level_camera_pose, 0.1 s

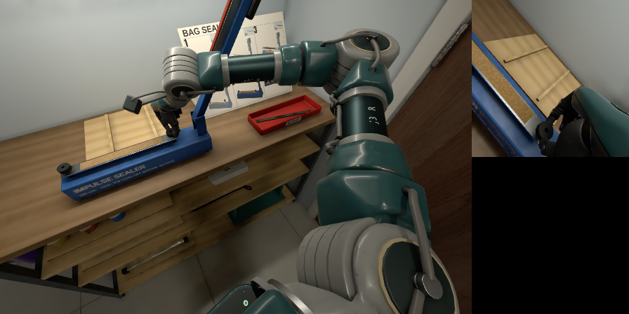R -185 370 411, 0 100 0, -71 0 70, 10, tips 13 30 124, 16 65 125, 7 43 71, -10 40 63, -21 39 57. Base. Camera 470, 0 77 64, 100 0 0
R454592353500600500429500570010t500500500i500500500m500500500r500500500l500500500 B500500500

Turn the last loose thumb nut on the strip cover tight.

R454592352500600500469500595000t504514496i502486496m500500498r500500498l501501497
